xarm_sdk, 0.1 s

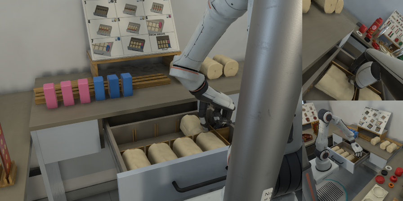R 462 -145 63, 0 0 -100, 1 -100 0, 2, tips 21 51 176, 34 74 179, 9 74 179, -14 57 94, -31 55 85. Base. Camera -231 335 583, 85 -30 -44, -34 -94 -1
arm.set_servo_cartesian([462.5, -145.1, 63.1, -179.7, 0.0, 0.3])
arm.set_gripper_position(12)
arm.move_thumb(21.2, 51.1, 176.3)
arm.move_index(34.0, 74.5, 178.9)
arm.move_middle(8.9, 74.2, 178.8)
arm.move_ring(-13.9, 56.8, 94.1)
arm.move_little(-30.6, 55.4, 84.8)
base.move(0.0, 0.0, 0.0)

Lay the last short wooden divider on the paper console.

arm.set_servo_cartesian([462.0, -144.4, 60.9, -179.9, 0.1, 0.4])
arm.set_gripper_position(2)
arm.move_thumb(22.2, 60.1, 174.3)
arm.move_index(32.0, 67.5, 176.9)
arm.move_middle(8.9, 70.2, 175.8)
arm.move_ring(-13.8, 57.8, 92.1)
arm.move_little(-29.6, 55.4, 82.8)
base.move(-0.2, 0.1, 0.0)
